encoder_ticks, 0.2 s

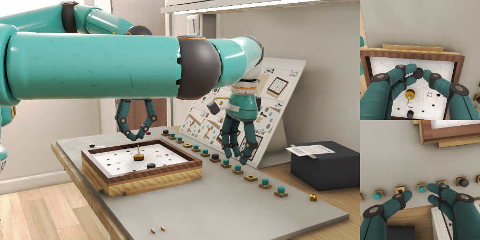R joints 106 46 -68 65 90 -89 -43, 635 -136 61, 0 8 -100, 8 99 8, 27, tips 0 -23 145, 12 21 147, -12 21 146. L joints 125 53 -92 105 -74 78 74, 465 70 87, -7 0 -100, 100 -1 -7, 9, tips 0 13 145, 12 -14 146, -12 -13 147. Torso joints 381. Base. Camera 121 -825 337, 46 86 -22, 88 -47 -1
3256,2573,1272,2791,3075,1040,1556,27,0,-23,145,12,21,147,-12,21,146,3474,2653,999,3237,1209,2931,2892,9,0,13,145,12,-14,146,-12,-13,147,381,0,0,2048

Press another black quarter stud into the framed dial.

3258,2559,1268,2761,3064,1043,1493,28,0,-23,145,12,21,147,-12,22,146,3463,2648,993,3278,1193,2910,2934,0,0,5,142,12,-8,144,-12,-5,144,380,0,0,2048
